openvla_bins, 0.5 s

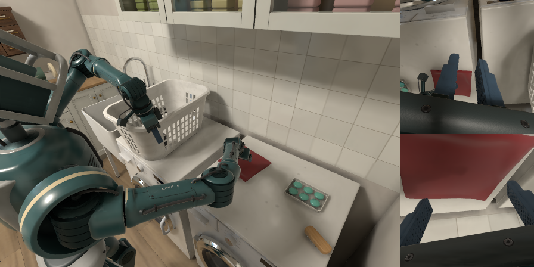R 191 114 983, 29 32 90, -91 -20 36, 97. L -159 16 759, 24 74 63, -43 -50 75, 23. Camera 1614, -7 -81 -58

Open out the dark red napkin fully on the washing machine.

130 153 145 128 128 128 224 128 128 128 128 128 128 53
